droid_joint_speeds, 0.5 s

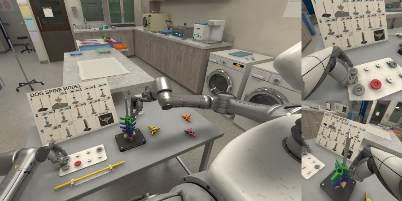R joints 62 28 -57 110 39 -74 79, 638 92 920, -5 37 -93, 97 23 4, 0, tips 17 44 134, 18 59 135, 7 48 68, -11 46 60. L joints 16 66 -17 97 80 -47 26, 636 454 785, 2 -50 -87, -100 -4 0, 21, tips 14 -25 134, 16 -76 136, 7 -47 80, -11 -44 71. Torso joints 630. Base. Camera 21 287 1394, 77 -37 -51, -43 -90 0

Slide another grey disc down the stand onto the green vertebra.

[0.00, 0.00, 0.00, 0.00, 0.00, 0.00, 0.00, 1.00, -0.006, -0.075, 0.039, -0.015, 0.082, 0.052, 0.000, 0.000, 0.000, 0.000, 0.000, 0.000, 0.00, 0.00, 0.00, 0.00, 0.00, 0.00, 0.00, 0.94, 0.002, -0.021, 0.000, 0.001, 0.021, -0.001, 0.000, 0.000, 0.000, 0.000, 0.000, 0.000, 0.000, 0.000, 0.000, 0.000]
